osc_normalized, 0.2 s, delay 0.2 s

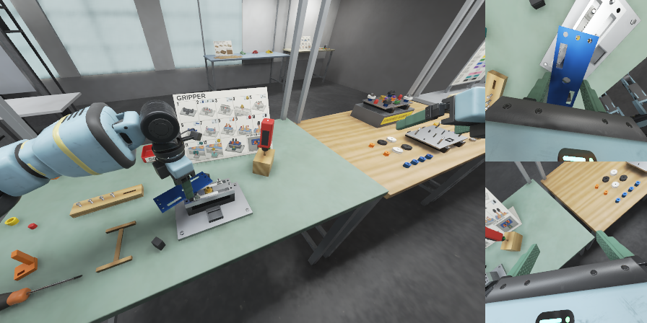R 517 -423 315, 71 -10 -70, -15 -99 0, 110. L 501 171 127, 0 1 -100, -72 -70 -1, 58. Base. Head 0 40. Camera 192 0 487, 76 0 -65, 0 -100 0

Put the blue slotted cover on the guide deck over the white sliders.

[0.000, 0.000, 0.000, 0.000, 0.000, 0.000, -1.00, 0.051, -0.101, -0.059, 0.006, -0.005, -0.164, 0.13, 0.000, 0.000, 0.000, 0.000, 0.000]
